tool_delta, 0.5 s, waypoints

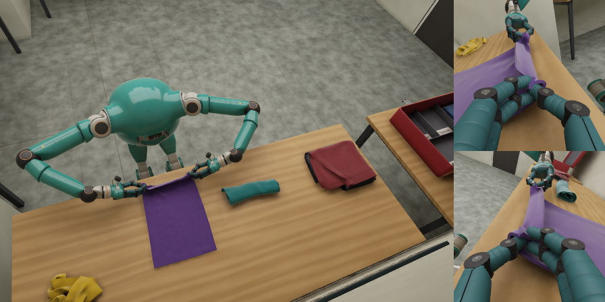R -298 1280 614, 89 32 33, 44 -37 -82, 0, tips 0 -13 145, 12 4 146, -12 3 148. L -68 1279 698, -90 31 -32, -19 37 91, 0, tips 0 7 144, 12 -5 147, -12 1 144. Base. Camera 2130, 7 83 55, 100 -8 0

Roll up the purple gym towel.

R498503501499500542500t500514493i500490495m500488494 L498497501501501458500t500490495i500510495m500504498
